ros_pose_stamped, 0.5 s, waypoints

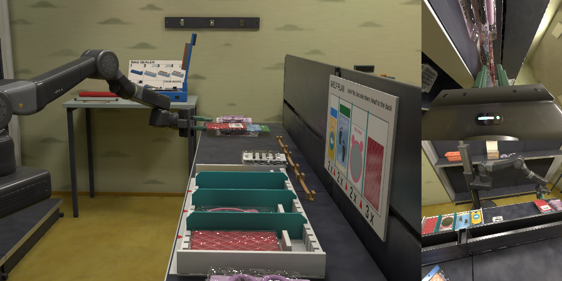R 756 -362 24, -6 -100 0, 0 0 100, 22. Base. Camera -819 -1061 342, 89 39 -22, 40 -92 0
pose: {position: {x: 0.7561, y: -0.3621, z: 0.0242}, orientation: {x: 0.706, y: -0.020, z: -0.021, w: 0.708}}
gripper: {position: 0.0223}
base: {forward: 0.0000, left: 0.0000, turn_left: 0.000}

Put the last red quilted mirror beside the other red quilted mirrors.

pose: {position: {x: 0.7557, y: -0.3654, z: 0.0249}, orientation: {x: 0.706, y: -0.020, z: -0.020, w: 0.708}}
gripper: {position: 0.0163}
base: {forward: 0.0001, left: -0.0001, turn_left: 0.000}
